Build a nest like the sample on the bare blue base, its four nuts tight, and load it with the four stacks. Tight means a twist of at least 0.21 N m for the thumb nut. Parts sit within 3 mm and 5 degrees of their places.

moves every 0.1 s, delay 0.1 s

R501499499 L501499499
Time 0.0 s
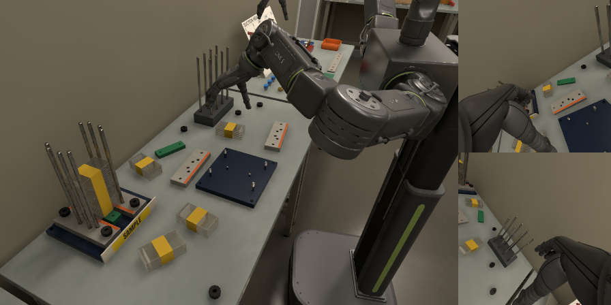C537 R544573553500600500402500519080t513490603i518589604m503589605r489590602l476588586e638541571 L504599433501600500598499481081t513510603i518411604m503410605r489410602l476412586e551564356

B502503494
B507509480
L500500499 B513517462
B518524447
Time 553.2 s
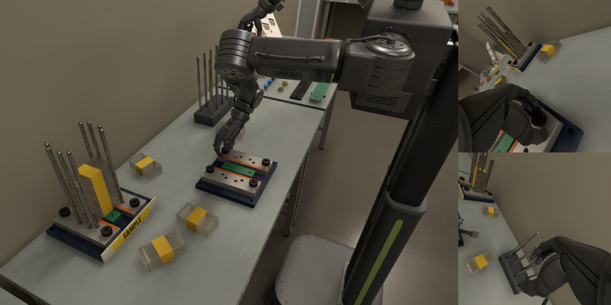C537 R522588532500600500400500502038t513514604i520565606m505565605r492534555l482533550e611534567 L501659464500600500573500569038t512486604i520435605m505436606r492467556l482467550e509564427

hold
hold
Lt500497500i500503500m500504499
Lt500496500i500505500m500506499
Lt500496500m500505500
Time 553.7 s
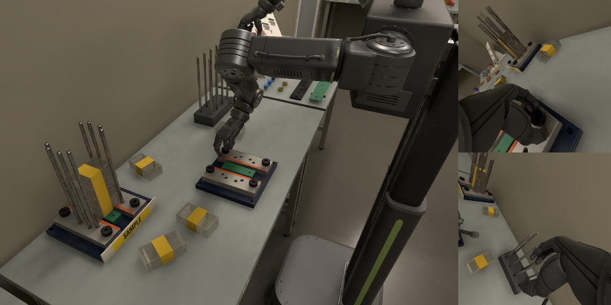C537 R522589532500600500400500502038t513514604i520565606m505565605r492534555l482533550e611534567 L501659464501600499573500569035t512485604i520436605m505438605r492467556l482467550e509563427

Lt500496500i500505500m500504500
Li500504500m500504500
Lt500497500i500505500m500505500
Lt500497500i500505500m500502500
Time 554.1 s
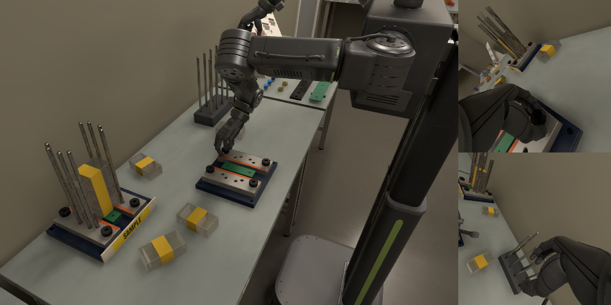C537 R522589532500600500400500502038t513514604i520565606m505565605r492534555l482533550e611534567 L501659464501600500573500569026t512481604i520442605m505443605r492467556l482467550e509563427

Lt500497500i500505500m500499500
Li499501500m500503499
Lt501490498i499504499m500507498r500500498l500499499
Lt501489497i499505498l500500498
Lt501488497i499506498m500507498r500500497
Lt501487497i499506498m500507497l501500498
Lt501488497r500500498l501500498
L501499499500501500500r500500498
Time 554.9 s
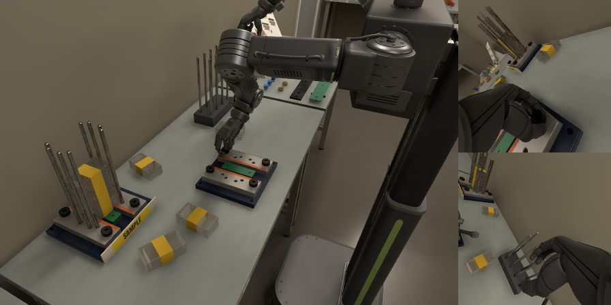C537 R522589532500600500400500502038t513514604i520565606m505565605r492534555l482533550e611534567 L501659464501600500573500569021t513478604i520445605m505444605r492467553l483467547e509563427

L501499499500506500500r500500498l500500498
L501499499500513500500
L500499499500522500500t500488497r500500498l500500498
L500499499500529500500
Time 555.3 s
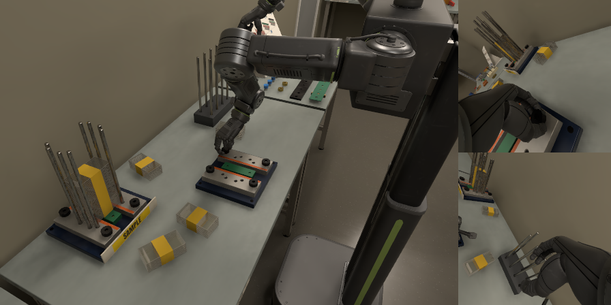C537 R522589532500600500400500502038t513514604i520565606m505565605r492534555l482533550e611534567 L501659464501600499579500561021t513479604i520445605m505444605r492467551l483467545e509563427

L501499499500533500500e495495485
L501500499500535500500t500487496i499507498r500499498l500499499e494496482
L501500499501535500500t500484495m499508497e493498478
L501499498501535500500t500483495i499509498m499509497e493501472
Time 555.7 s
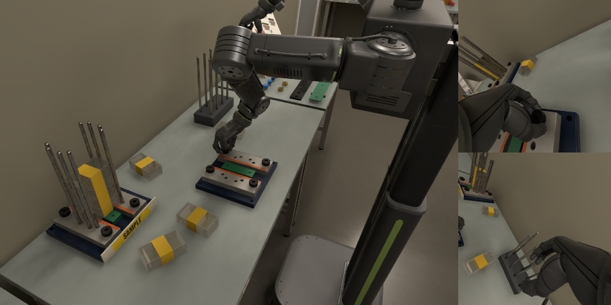C537 R522589532500600500400500502038t513514604i520565606m505565605r492534555l482533550e611534567 L501659464500600499596500527021t513479604i520445605m505444605r492466548l483467544e507561422

Re499502500 L501499498500535500500t500482494i499509497r499499499l500499499e493506466
Re499502501 L501499498500535500500e493509461
L500500498500535500500e495510459
L500500498501533500500e497511459
